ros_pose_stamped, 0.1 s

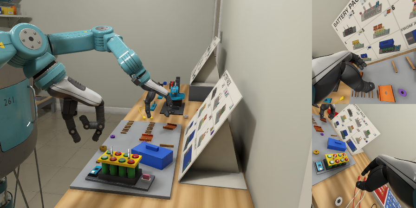R 440 -265 197, 0 0 -100, 97 24 0, 12, tips 15 28 125, 15 66 125, 6 44 74. L 586 173 108, 0 0 -100, -93 -36 0, 55, tips 15 -12 124, 23 -82 125, 7 -82 125. Camera 611 -827 442, -3 96 -28, 100 4 2
right_pose: {position: {x: 0.4404, y: -0.2652, z: 0.1974}, orientation: {x: -0.615, y: -0.788, z: -0.002, w: 0.001}}
right_gripper: {position: 0.0125}
right_thumb: {thumb_x: 0.0155, thumb_y: 0.0275, thumb_z: 0.1248}
right_index: {index_x: 0.0149, index_y: 0.0663, index_z: 0.1254}
right_middle: {middle_x: 0.0062, middle_y: 0.0437, middle_z: 0.0744}
left_pose: {position: {x: 0.5856, y: 0.1729, z: 0.1079}, orientation: {x: 0.825, y: -0.565, z: 0.000, w: 0.000}}
left_gripper: {position: 0.0548}
left_thumb: {thumb_x: 0.0153, thumb_y: -0.0119, thumb_z: 0.1244}
left_index: {index_x: 0.0235, index_y: -0.0818, index_z: 0.1250}
left_middle: {middle_x: 0.0066, middle_y: -0.0817, middle_z: 0.1251}

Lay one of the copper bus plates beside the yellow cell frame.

right_pose: {position: {x: 0.4405, y: -0.2652, z: 0.1975}, orientation: {x: -0.615, y: -0.788, z: -0.002, w: 0.001}}
right_gripper: {position: 0.0121}
right_thumb: {thumb_x: 0.0156, thumb_y: 0.0276, thumb_z: 0.1248}
right_index: {index_x: 0.0148, index_y: 0.0661, index_z: 0.1254}
right_middle: {middle_x: 0.0061, middle_y: 0.0438, middle_z: 0.0747}
left_pose: {position: {x: 0.5929, y: 0.1965, z: 0.1019}, orientation: {x: 0.869, y: -0.495, z: -0.003, w: -0.003}}
left_gripper: {position: 0.0550}
left_thumb: {thumb_x: 0.0152, thumb_y: -0.0122, thumb_z: 0.1244}
left_index: {index_x: 0.0235, index_y: -0.0820, index_z: 0.1251}
left_middle: {middle_x: 0.0066, middle_y: -0.0818, middle_z: 0.1251}
